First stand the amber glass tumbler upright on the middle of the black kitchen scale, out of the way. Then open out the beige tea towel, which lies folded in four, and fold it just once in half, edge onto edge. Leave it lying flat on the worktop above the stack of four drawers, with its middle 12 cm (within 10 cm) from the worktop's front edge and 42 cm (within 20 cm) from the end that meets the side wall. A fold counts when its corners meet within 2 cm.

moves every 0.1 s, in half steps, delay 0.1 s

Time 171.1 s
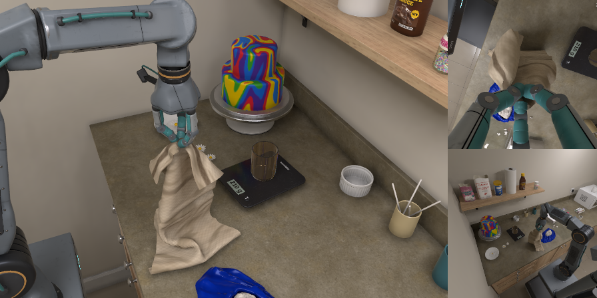C539 R477632431499600502595500532000t500496648i503506649m489504647e413569386

R450522614484528493500
R449534612486528493500
R453552610488526492500
R454566603490522492500
R457576599491520494500
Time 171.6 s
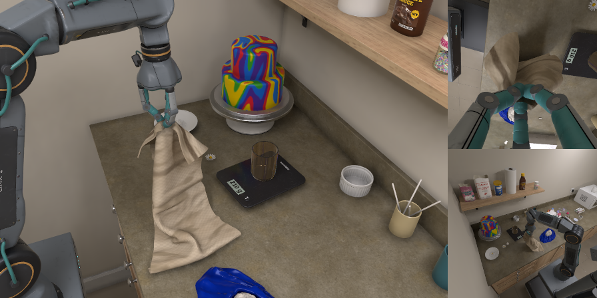C539 R468639454504599491599497512000t500496648i503506649m489504647e416573400

R458582594491520494500
R461586590491518494500
R462590585490516492500
R463592581490514492500
R465594579490512492500
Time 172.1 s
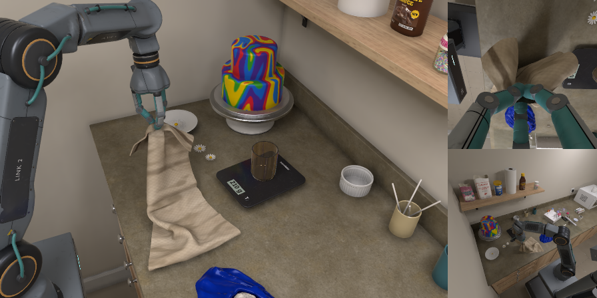C539 R459657474507598482600492500000t500496648i503506649m489504647e419581418

R465594577491510494500
R466596574493508493500
R468598572492508491500
R469598570490508492500
R472592561491506494500
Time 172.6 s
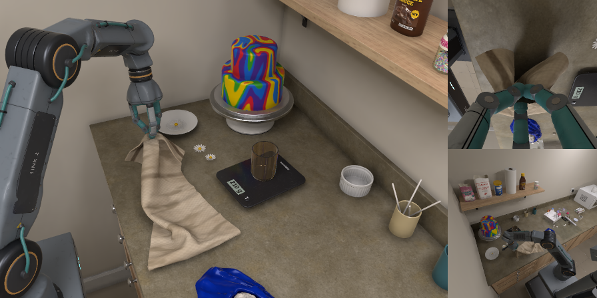C539 R453677490511596474599487493000t500496648i503506649m489504647e419594438

R476586552491504496500
R481580545493502495500
R482578540493500495500
R483574536
R484568532496500499500
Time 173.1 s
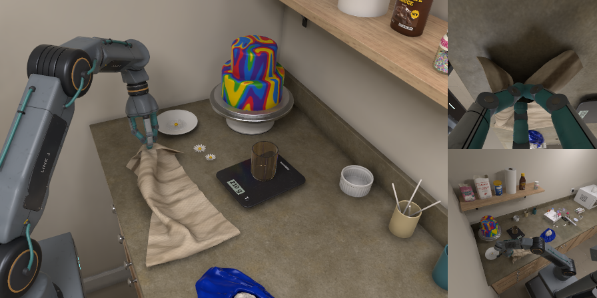C539 R448694500514593467598483492000t500496648i503506649m489504647e419609451

R487556527498500498500
R490546522
R493528514
R497514505
hold
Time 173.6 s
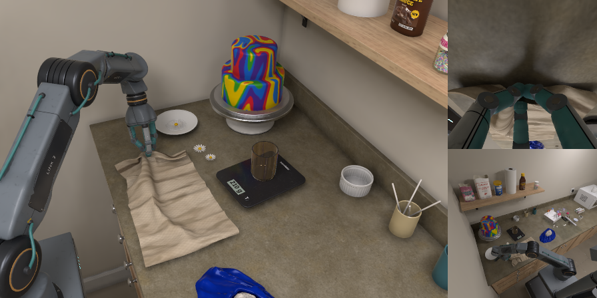C539 R446705505515593465598482492000t500496648i503506649m489504647e418617456

hold
hold
hold
hold
hold
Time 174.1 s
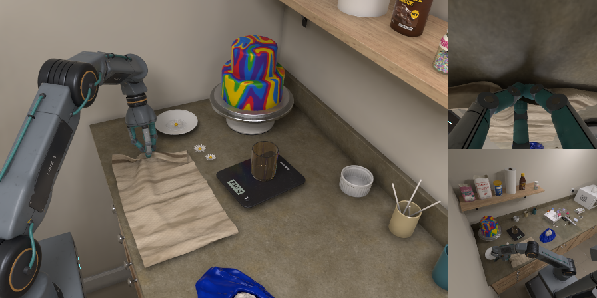C539 R446705506515593465598482492000t500496648i503506649m489504647e418617457

hold
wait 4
Ri467477468m532484474
Rt500519486i476482478m525488482
Rt500497497i498495492m507499494
Rt500480500i516505497m492508499
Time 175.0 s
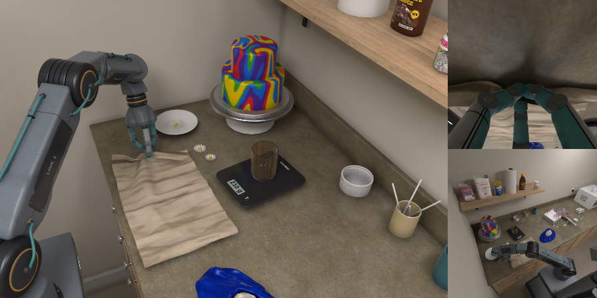C539 R446705506515593465598482492000t500496648i503505648m488503647e418617457

Rt500480499i520508498m489510500
Rt500480500i521510501m487511502
Rt500492499i511506501m493505501
Rt500498500i503502501m498501501
hold
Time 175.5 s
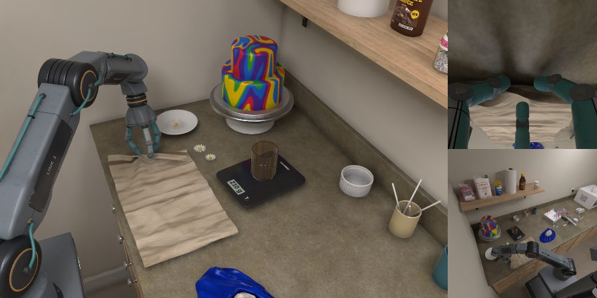C539 R446705506515593465598482492038t500473646i524514646m477514646e418617457

hold
R500498500
R496500509511500506500
R490504520522500510500
R486502531531500514500
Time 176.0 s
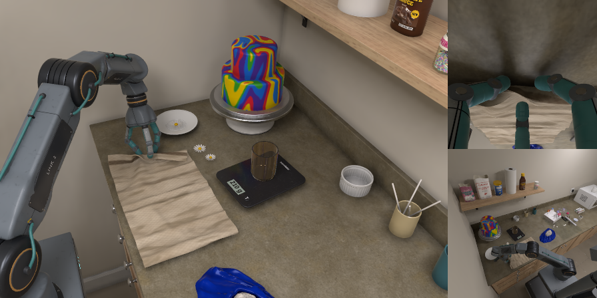C539 R445706507512595470598484492036t500474647i523513647m478513647e418616456

R483494538535500513500
R484476534533500514500
R489452525531500514500
R495428507529500512500
R502414491527500511500
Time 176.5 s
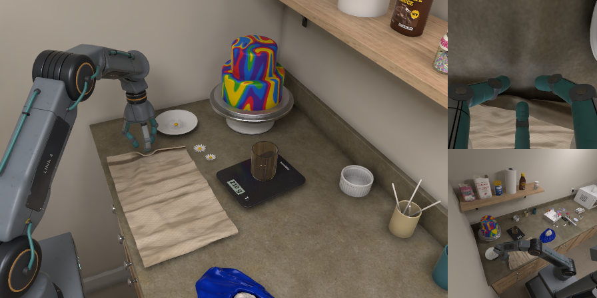C539 R442700514503600492599496490036t500474647i523513647m478513647e419607450

R505430487518500509500
R504458489
hold
hold
hold
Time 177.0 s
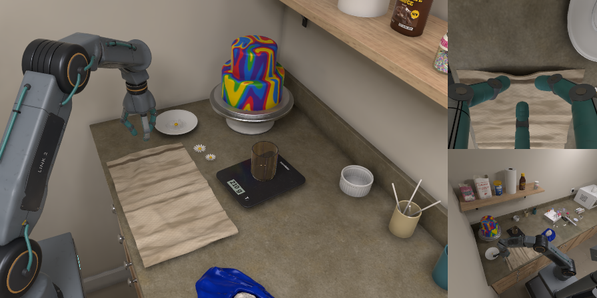C539 R443692513500600500599500489036t500474647i523513647m478513647e420600443

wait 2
R516500460
R533500422502500500500
R547500390502498500500
R553500381
R553500379
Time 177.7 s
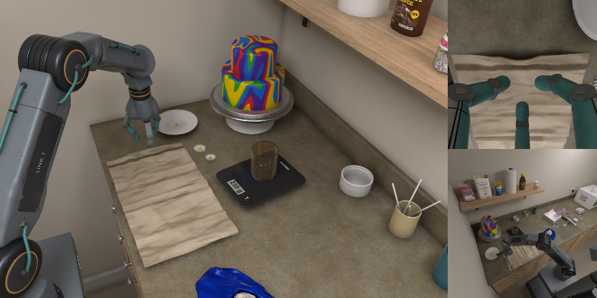C539 R448692501500600501599500490036t500474647i523513647m478513647e422592434

R553502379500498502500
R551502377
R553504377500498500500
R551506377500498500500
R553508379
